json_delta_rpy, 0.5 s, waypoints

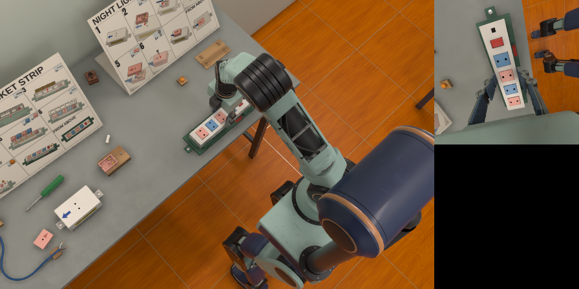R 433 -37 55, 0 -1 -100, -100 0 0, 53. Base. Camera 26 489 1467, 23 -29 -93, -69 -72 6

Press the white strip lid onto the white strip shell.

{"arm": {"position": {"x": -0.1, "y": 0.8, "z": 3.0}, "rotation": {"roll": -0.2, "pitch": 0.1, "yaw": 0.0}, "grip": 0.33}, "base": {"forward": 0.1, "left": 0.0, "turn_left": 0.0}}
